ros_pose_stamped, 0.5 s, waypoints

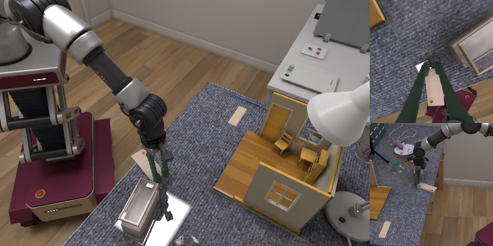R 574 474 22, 12 8 -99, 54 -84 0, 14. Camera 1007 416 746, -65 19 -74, 24 97 4
pose: {position: {x: 0.5740, y: 0.4740, z: 0.0222}, orientation: {x: -0.957, y: -0.282, z: -0.066, w: 0.021}}
gripper: {position: 0.0136}

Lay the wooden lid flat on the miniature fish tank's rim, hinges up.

pose: {position: {x: 0.5623, y: 0.4664, z: 0.0208}, orientation: {x: -0.959, y: -0.282, z: -0.034, w: 0.012}}
